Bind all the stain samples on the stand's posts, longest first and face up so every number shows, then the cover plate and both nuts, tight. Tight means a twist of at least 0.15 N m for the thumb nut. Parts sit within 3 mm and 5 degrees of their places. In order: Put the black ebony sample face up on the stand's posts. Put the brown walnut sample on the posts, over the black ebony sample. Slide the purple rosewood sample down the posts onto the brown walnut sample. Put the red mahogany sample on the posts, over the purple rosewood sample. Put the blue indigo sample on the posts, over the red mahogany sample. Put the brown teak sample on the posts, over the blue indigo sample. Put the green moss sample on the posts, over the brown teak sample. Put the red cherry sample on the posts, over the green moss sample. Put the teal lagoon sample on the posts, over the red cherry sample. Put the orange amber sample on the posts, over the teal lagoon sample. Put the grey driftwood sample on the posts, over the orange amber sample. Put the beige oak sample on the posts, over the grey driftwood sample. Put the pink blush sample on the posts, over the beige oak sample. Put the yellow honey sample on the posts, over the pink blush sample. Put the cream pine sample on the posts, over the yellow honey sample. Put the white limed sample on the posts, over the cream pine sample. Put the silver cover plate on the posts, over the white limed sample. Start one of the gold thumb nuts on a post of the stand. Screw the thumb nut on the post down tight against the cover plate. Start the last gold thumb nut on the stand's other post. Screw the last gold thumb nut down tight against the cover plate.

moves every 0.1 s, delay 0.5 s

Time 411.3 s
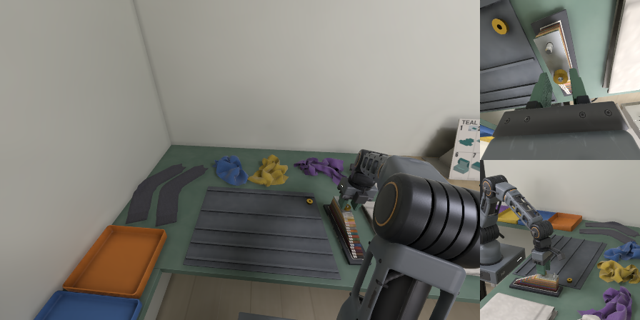C536 R598632359500600500599500486033e562551289

R476526511500495501503
R487533506500496501500
R496534502500497500500
R499531500500498500500
R499526500
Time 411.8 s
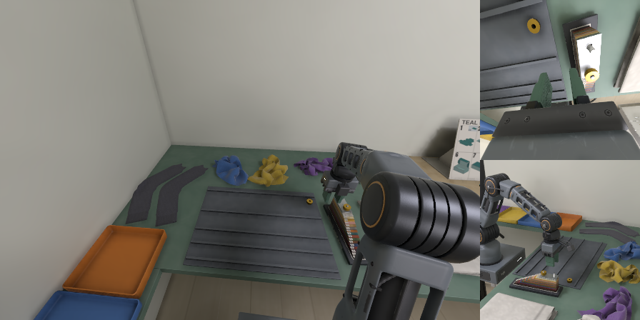C536 R584630365501600500600499491033e557551290

R499519500
R500513500
R500507500
hold
hold
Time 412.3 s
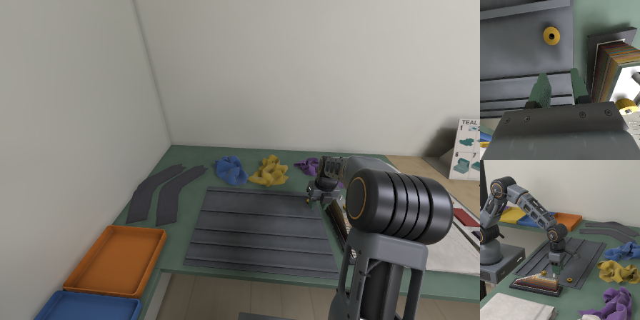C536 R577646368500600500600500498036e557555297

R500499504
R499499509
R499499513
R500499516
R501499521
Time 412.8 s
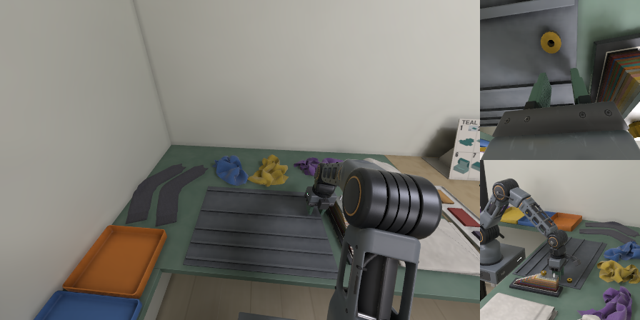C536 R577652368500600500600500498036e558557299

R501500523
R501503520
R501507514
R501509508
R500508504
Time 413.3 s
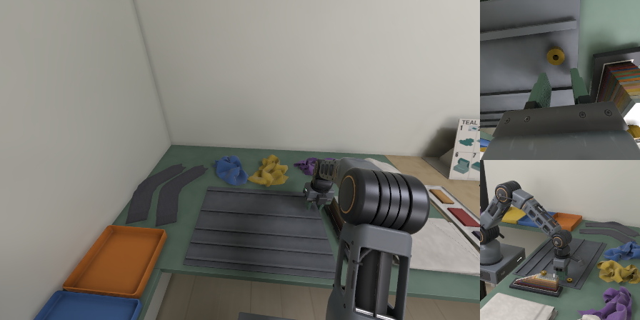C536 R577651376500600500600500498036e558560304

hold
hold
hold
R500500500500500500492
hold
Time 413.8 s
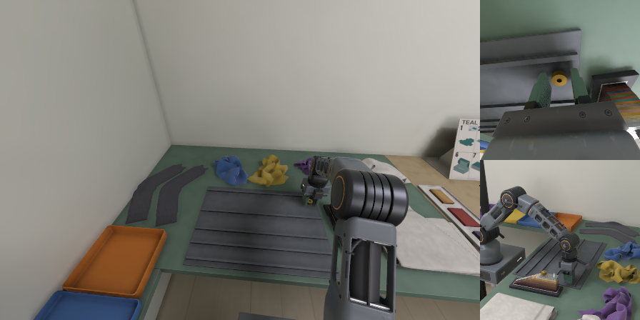C536 R577654382500600500600500498036e559565309

R500501500500500500492
hold
R500500500500500500492
hold
R500499500500500500492
hold
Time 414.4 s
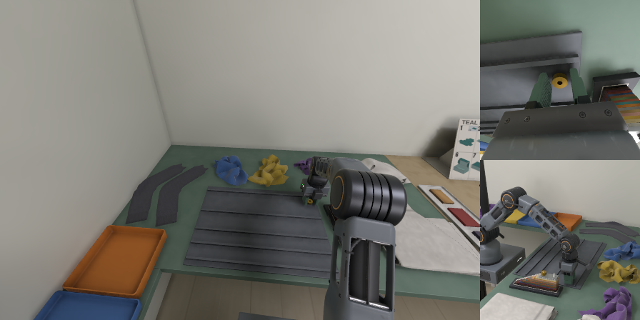C536 R577655383500600500600500498029e559565310

R500500500500500500492
hold
hold
hold
R500495500
R500489500
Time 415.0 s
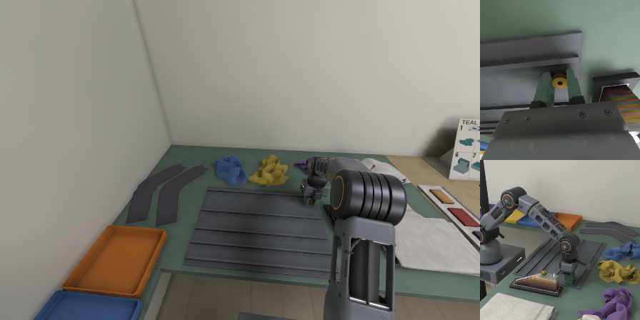C536 R577655383500600500600500498023e559565310

R500482499
R500478499
R499471500
R499465500
R503459499
R510459496
R522468490
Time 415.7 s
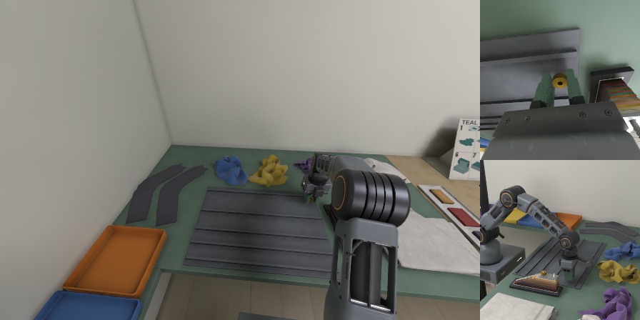C536 R577650382500600500600500498023e559564308

R533479484
R536490482
R534497483
R528502486
R523503490
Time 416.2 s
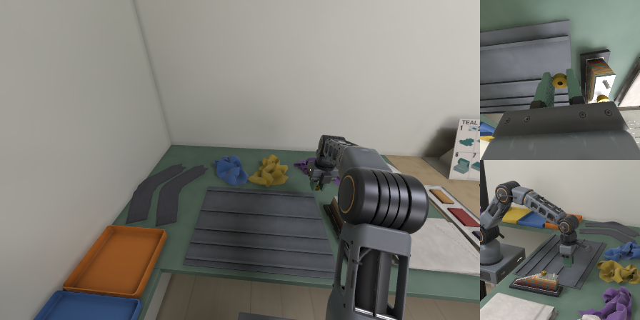C536 R580630381500600500600500498023e558559303

R515505493
R508507496
R502506498
R500503500
hold
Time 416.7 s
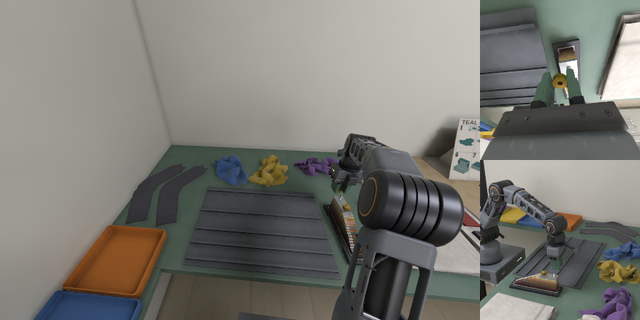C536 R596627373500600500600500498023e563557298

hold
R500501500
R500502500
R500503500
R500503500
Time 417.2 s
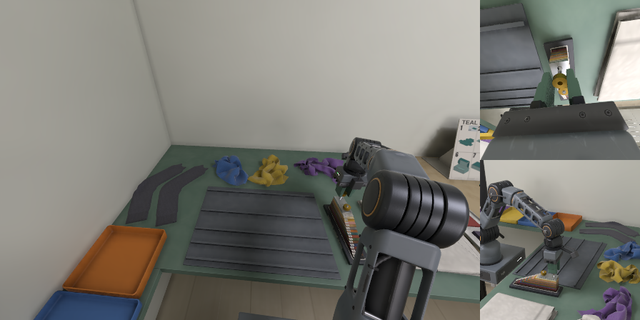C536 R599629371500600500600500498023e565557297

R500503500
R500503500
R500502500
R500502500
hold
hold
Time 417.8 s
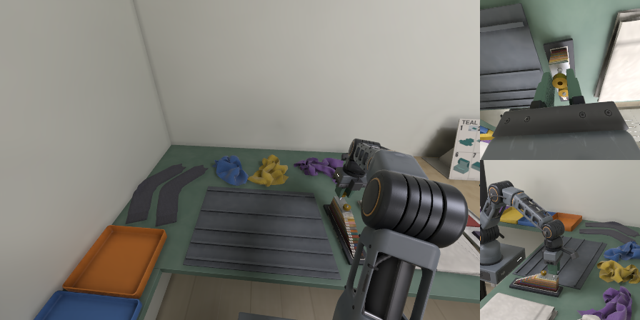C536 R599631371500600500600500498023e565557298

hold
R500500500500488500500
R500500500500475500500
R500500500500461500500
R499501500500451500500
R499501500500446500500
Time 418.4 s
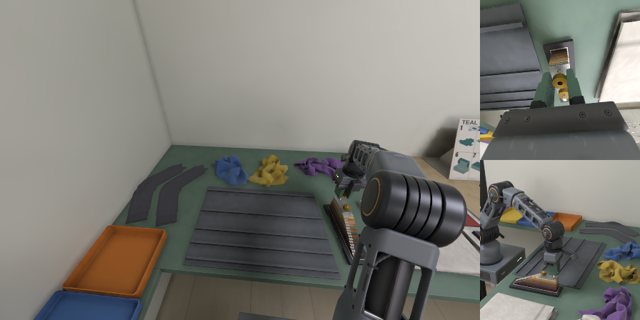C536 R599632371500600500600500498023e565557298

R499501500500446500500
R500501500500446500500
R500501500500445500500
R500501500500445500500
R500501500500445500500
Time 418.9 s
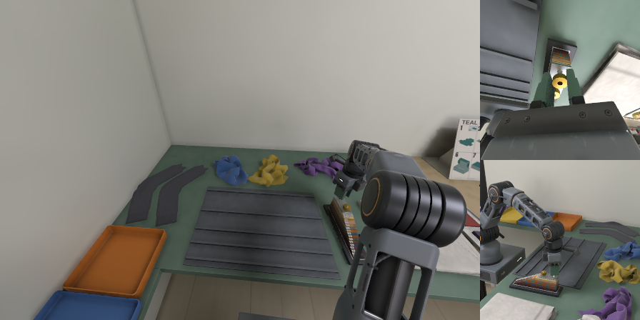C536 R599632371500600500582500557023e565557298

R499501500500445500500
R499501500500447500500
R500501501500456500500
R500501501500468500500
R500502501501482500500
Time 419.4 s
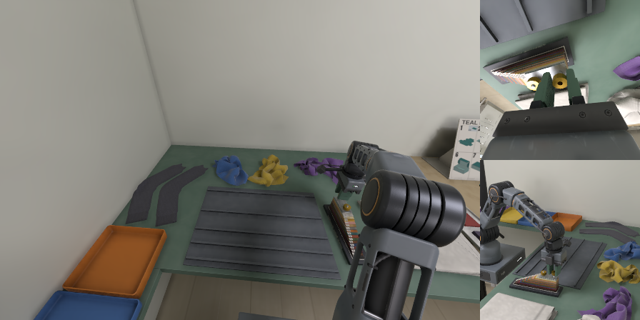C536 R599633371500600500495500600023e565558298

hold
R499501501
R499501501
R499502501
hold
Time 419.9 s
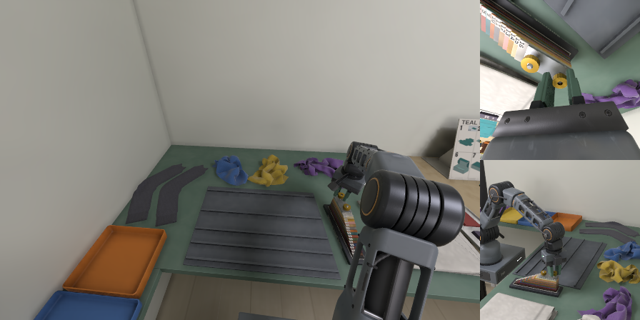C536 R599633371500600499429501570023e565558298

hold
R499502501500512501500
R499502501500526501500
R499502501500540500500
R499501501500550500500
R499501501500555501500
R499501501500556500500
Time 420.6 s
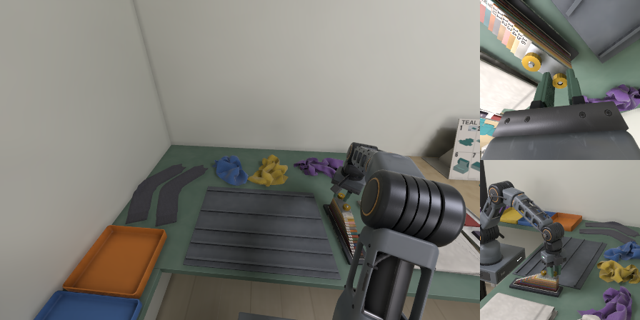C536 R599634371500600500426500567023e565558298

R499501501500557500500
R499501501501557500500
R499501501501556500500
R500501501500556501500
R500501501500557501500
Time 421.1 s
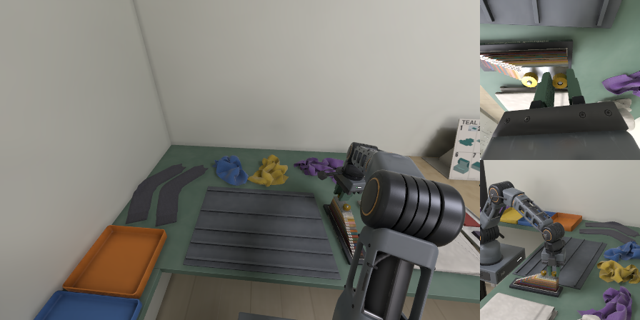C536 R599634371500600500507500600023e565558298

R500501501500557500500
R500501500500556500500
R500501500501556500500
R500501500500556500500
R500501500500556500500
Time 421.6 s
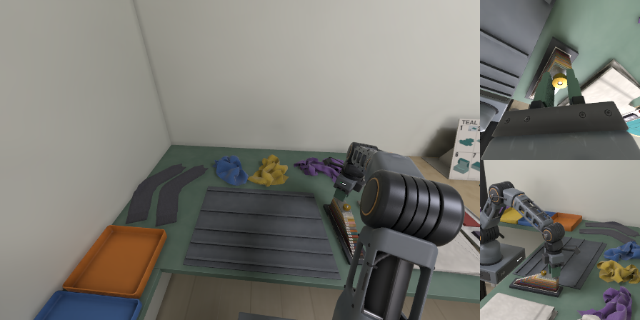C536 R599634372500600500584500555023e565558299

R500501500500555500500
R500501500500555500500
R500501500500555500500
R500501500500556500500
R499501500500555500500
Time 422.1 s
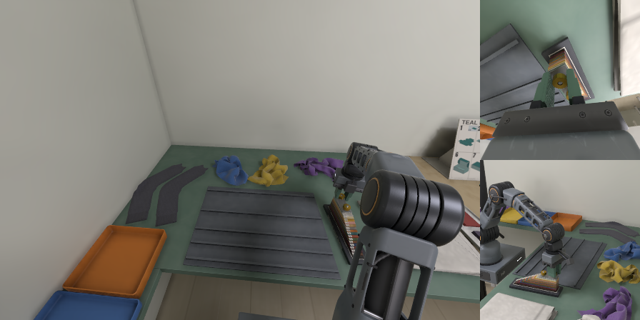C536 R600634372500600500590500457023e565558299

R499501500501555500500
R499501500501555500500
R499501501500556500500
R498501501500556500500
R498501501500555500500
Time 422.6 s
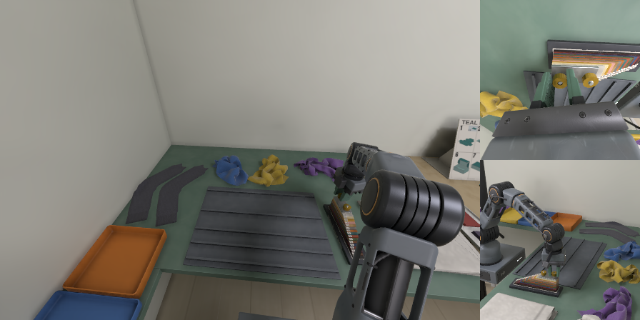C536 R600634371500600500511500401023e566558299

R499501501501555500500
R499501501501554500500
R499501501500544500500
R499500501500532500500
R499500501500518500500
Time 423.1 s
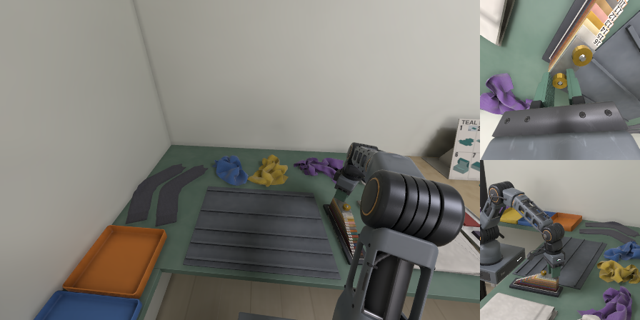C536 R599634371500600500421500439023e565558299

hold
hold
hold
R499500501500499500514
R499500501500499500508
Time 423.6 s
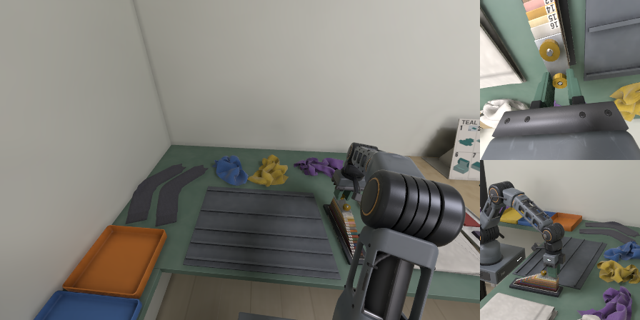C536 R599634371500600500401500514023e565558298

hold
hold
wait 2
R500500500500494500500
R501500500500483500500
R501500500500469500500
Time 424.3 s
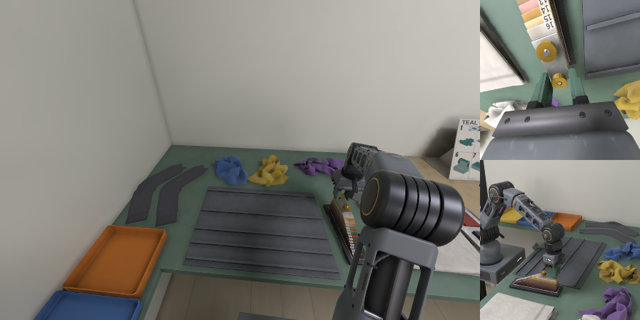C536 R599634371500600500401500514037e565558298

R500500500500455500500
R499500500500447500500
R500500500500445500500
R500500500500445500500
R500500500500445500500
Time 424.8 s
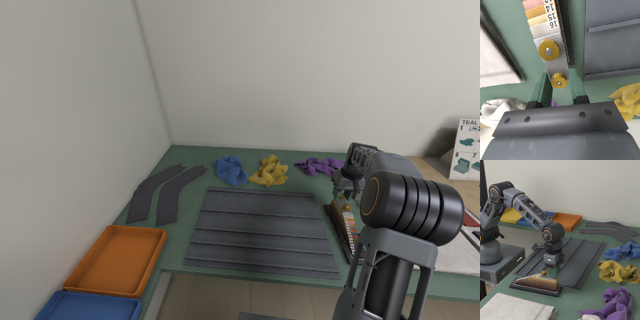C536 R599634371500600500400500503031e565558298

R500500500500444500500
R500500500500444500500
R500500500500445500500
R500500500500445500500
R500500500500445500500
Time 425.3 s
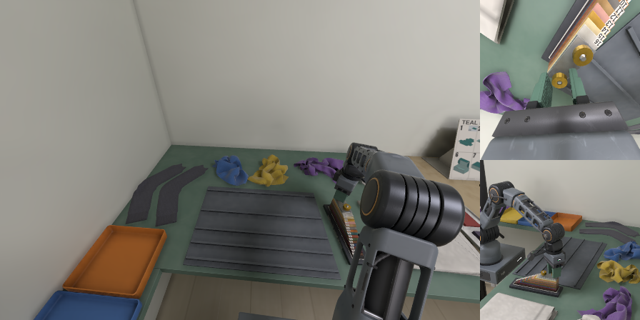C536 R599634371500600500437500422031e565558298

R500500500499445500500
R500500500499444500500
R500500501500445500500
R500499500500445500500
R500499500500445500500
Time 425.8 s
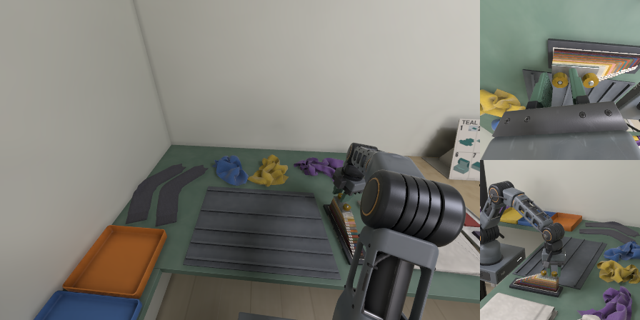C536 R599634371500600501543500410031e565558298

R500500500500445500500
R501500500500445500500
R501500500500444500500
R500500500500444500500
R500501500500445500500
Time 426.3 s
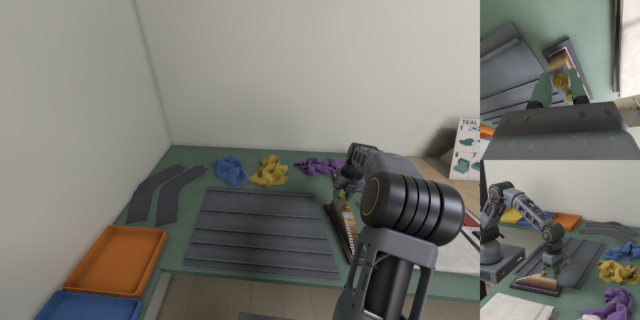C536 R599634372500600500598500479031e565558298

R500501500500445500500
R500500500500444500500
R500500500500444500500
R500500500500445500500
R500500500500445500500
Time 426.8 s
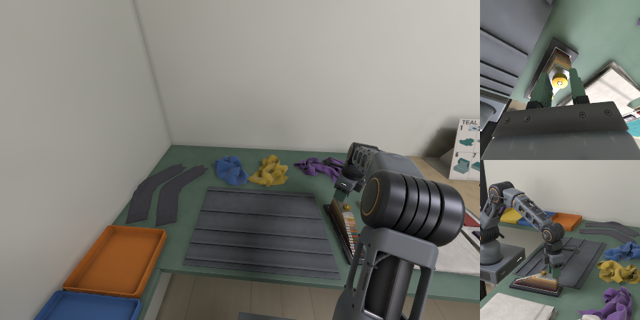C536 R599634372500600500569500572031e565558298

R500499500500451500500
R500499500500461500500
R500500500500475500500
R500500500500489500500
hold
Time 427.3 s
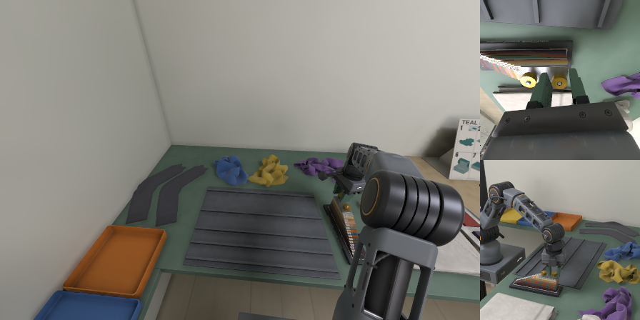C536 R599634372500600500475500597031e566558299

hold
R500500500501500500494
hold
hold
R500500500500500500494
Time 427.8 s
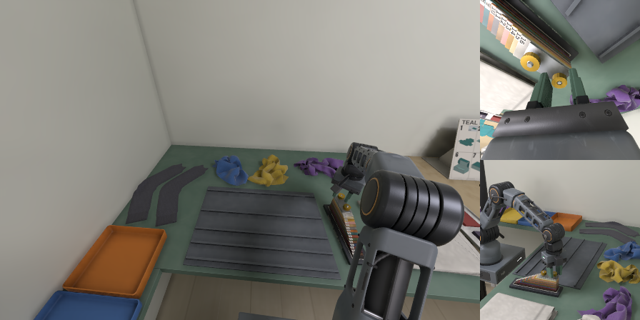C536 R599634372500600500425500566031e565558299

R500500500500500500494
hold
hold
R500500500500500500494
hold
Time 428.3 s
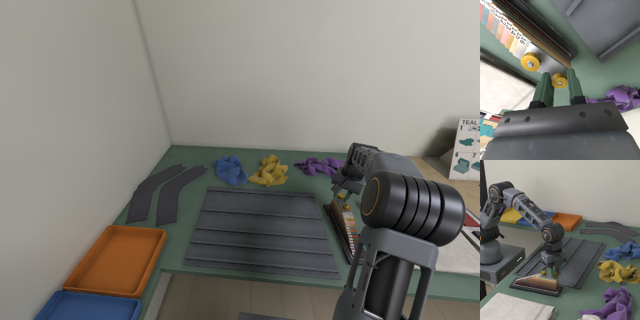C536 R599634371500600500424500565026e565558298

hold
R500500501500512500500
R499500501500525500500
R500501501500539500500
R500501501500550500500
R500501501500555500500
R500501501500556500500
R500501501500556500500
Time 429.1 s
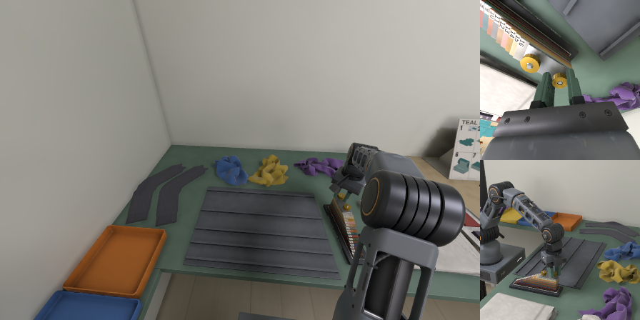C536 R599634371500600500433500574024e565558298

R499501501500556500500
R499501501500556500500
R499500501500556500500
R499500501500556500500
R499500501500556500500
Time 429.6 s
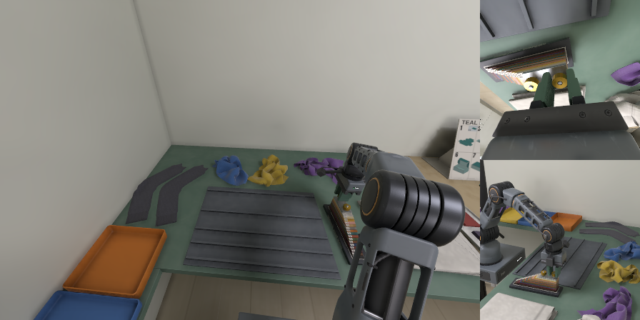C536 R599634372500600500518500598024e565558299

R499500501501556500500
R499500501501556500500
R500500501500556500500
R500501501500556501500
R500501501501556500500
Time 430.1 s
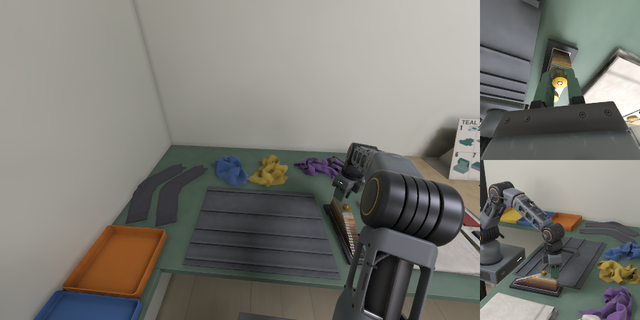C536 R599634371500600500593500536024e565558299

R500501501501556500500
R500501501500556500500
R500501501500556500500
R500501501501555500500
R499501501501555500500
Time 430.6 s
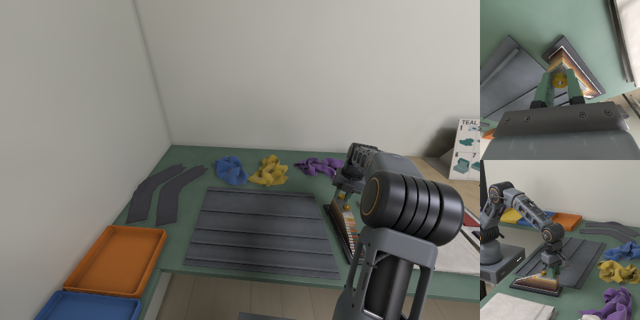C536 R599634371500600500580500440024e566558299

R499501501500556500500
R499501501500556500500
R500501501501555500500
R500501501501555500500
R500501501500556500500
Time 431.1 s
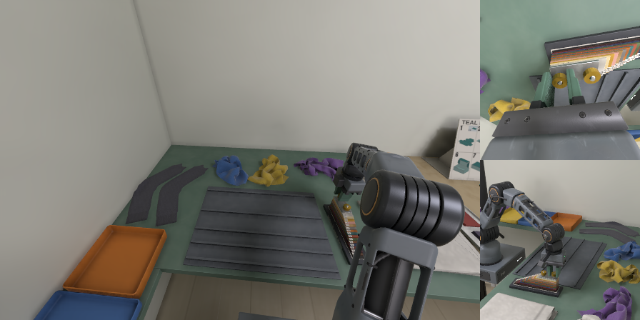C536 R599634371500600500490500400024e565558299

R500501501500554500500
R500501500500545500500
R500501500500532500500
R500501500500518500500
hold
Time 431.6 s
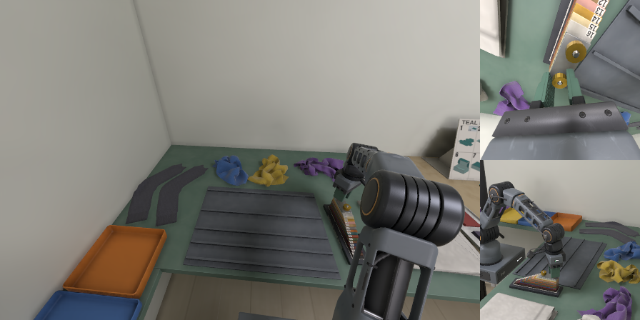C536 R599634371500600500406500465024e566558299

hold
hold
R500501500500500500514
R500501500500500500508
hold
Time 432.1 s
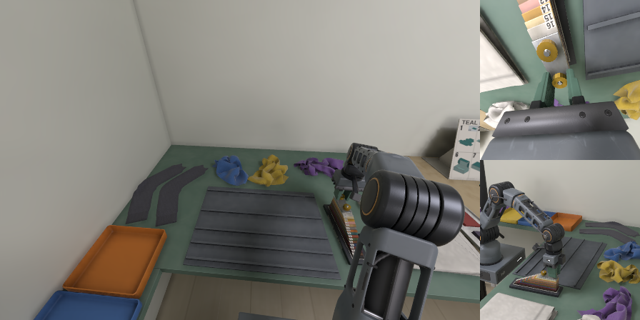C536 R599634371500600500401500515024e566558299

R500501500500499500500
hold
hold
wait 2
R500500500500494500500
R500500500500483500500
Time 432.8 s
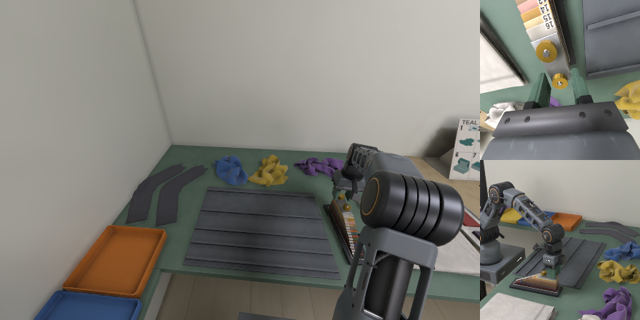C536 R599635371500600500401500515034e566558299

R500500500500469500500
R500500500500455500500
R500500500500447500500
R500500500500445500500
R500500500500445500500
R500499500500444500500
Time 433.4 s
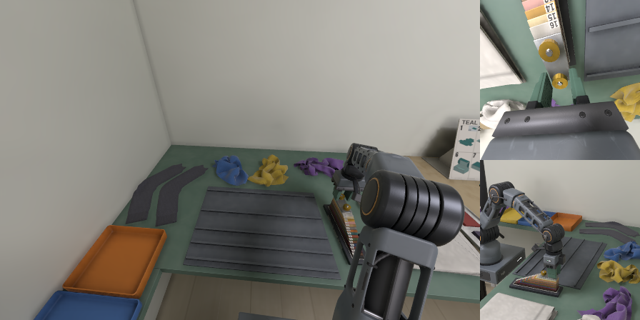C536 R599635371500600500400500504032e566558299

R500499500500444500500
R500500500500445500500
R500500500500445500500
R500500500500445500500
R500500500500444500500
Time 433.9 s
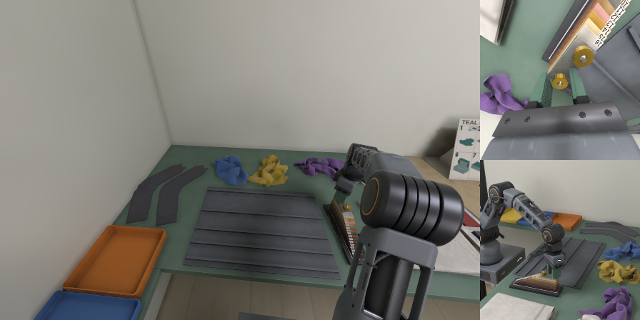C536 R599635371500600500445500417032e565558299

R500500500500444500500
R500500500500445500500
R500500500500445500500
R500500500500445500500
R500500500499444500500
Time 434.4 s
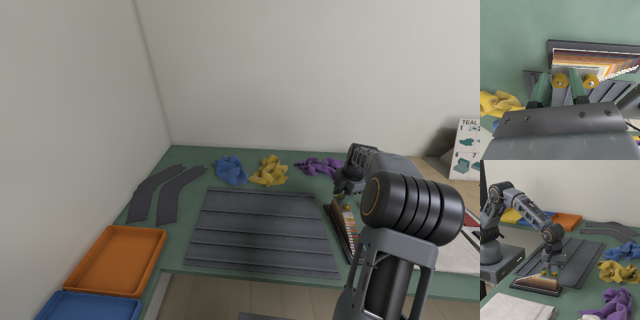C536 R599635371500600500532500405032e565558298

R500500500500444500500
R499500500500445500500
R499500500500445500500
R500500500500444500500
R500500500500445500500
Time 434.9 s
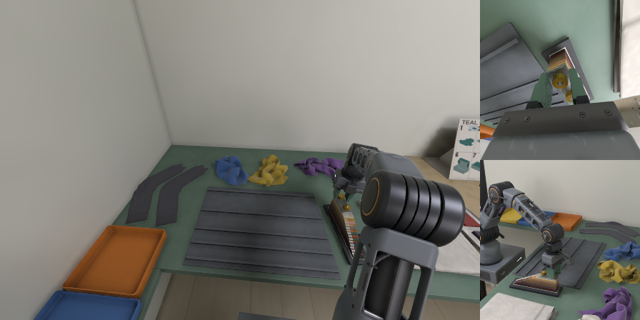C536 R599635371500600501598500478032e565558298

R500500500500445500500
R500500500500445500500
R501500500500444500500
R501500500501445500500
R500500500501445500500
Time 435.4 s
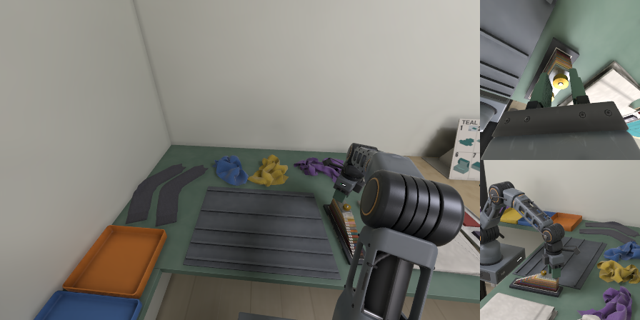C536 R599635371500600500570500572032e565558299

R500500500500451500500
R500500500500461500500
R500500500500475500500
R500500500500489500500
hold
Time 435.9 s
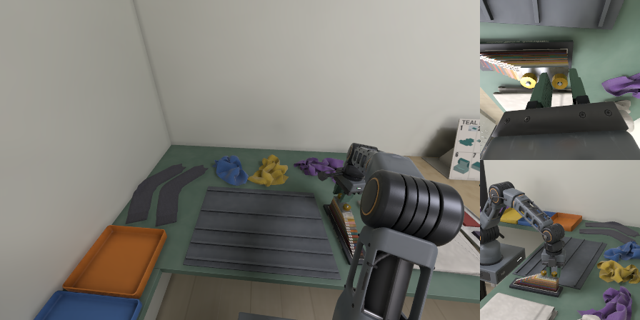C536 R599635371500600500476500597032e566558299

R500500500500500500500
R500500500500500500494
hold
hold
hold
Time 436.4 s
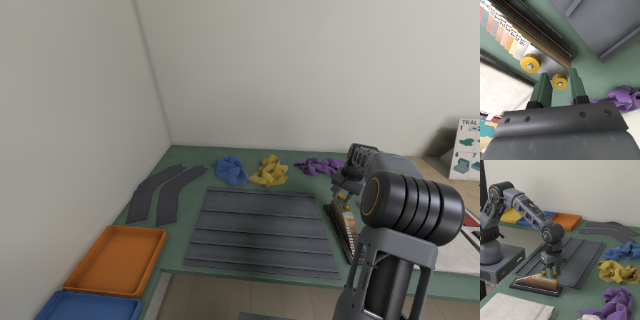C536 R599635371500600500425500566032e566558299

hold
R500499500500500500494
hold
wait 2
R499499500500500500494
hold
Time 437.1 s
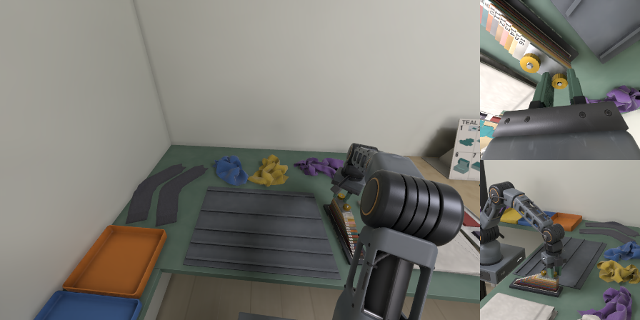C536 R599635371500600500425500566024e566558299

hold
R499499501500512500500
R499499501500525500500
R499499501500539500500
R499499501500549500500
R499499501500555500500
R499499501500556500500
R500499501500556500500
R500499501500556500500
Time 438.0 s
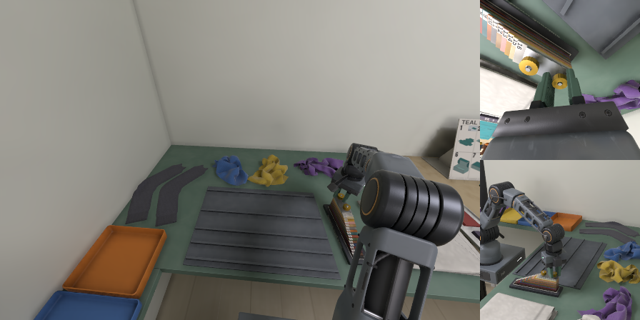C536 R599635371500600500437500578024e565558299

R500499501500556500500
R499499501500556500500
R499499500500556500500
R500499500500556500500
R500499500500556500500
